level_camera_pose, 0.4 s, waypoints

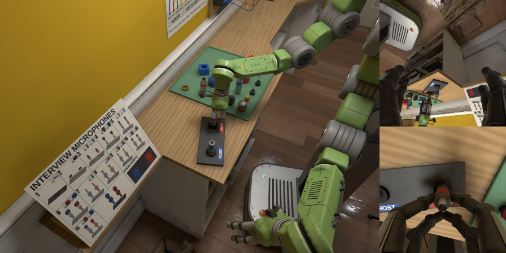R 127 872 800, 0 100 0, 18 0 98, 18, tips 19 -17 145, 18 17 146, -18 6 146, -18 -4 146. L 193 765 295, -18 87 47, -94 0 -35, 126, tips 18 74 147, 18 -74 147, -18 -74 147, -18 74 147. Base. Camera 946, 0 76 65, 100 0 0
R532718450500600500518500598018t500500500i500500500m500500500r500500500 L548691324482587547406500465126t500500500i500500500m500500500r500500500 B500500500

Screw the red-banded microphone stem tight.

R531718449500600500547500588004t500516493i500475489m500474485r500525485
